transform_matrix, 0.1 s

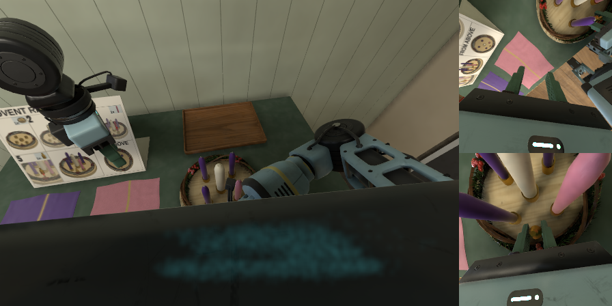R 274 -10 74, 50 5 -87, 9 -100 0, 23. L 340 227 313, 0 0 -100, -82 -57 0, 44. Base. Head -6 54. Camera 93 -7 627, 58 -6 -81, -10 -99 0
right matrix: 0.863 0.095 0.496 0.274 0.083 -0.996 0.046 -0.010 0.498 0.001 -0.867 0.074; gripper: 0.023
left matrix: 0.574 -0.819 -0.003 0.340 -0.819 -0.574 -0.001 0.227 -0.001 0.003 -1.000 0.313; gripper: 0.044
base: 0.000 0.000 0.000
head: -0.101 0.947

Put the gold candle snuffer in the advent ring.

right matrix: 0.863 0.094 0.496 0.274 0.082 -0.996 0.046 -0.010 0.498 0.001 -0.867 0.070; gripper: 0.000
